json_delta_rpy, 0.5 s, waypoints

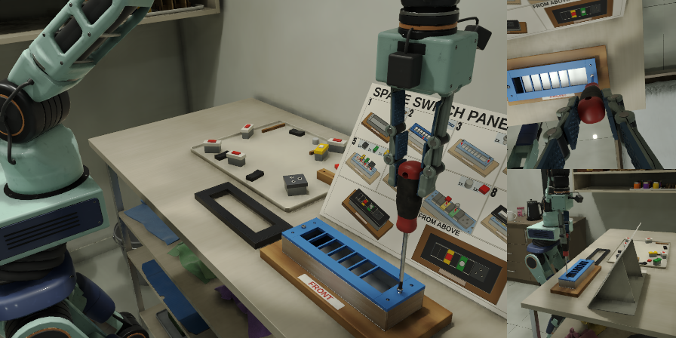R 396 -521 260, 0 0 -100, 12 -99 0, 31. Base. Camera -73 -866 545, 49 76 -44, 82 -56 -6

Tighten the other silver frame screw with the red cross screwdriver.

{"arm": {"position": {"x": 3.0, "y": 0.0, "z": 6.1}, "rotation": {"roll": 0.2, "pitch": -0.1, "yaw": 21.5}, "grip": 0.16}, "base": {"forward": 0.1, "left": -0.6, "turn_left": 0.0}}
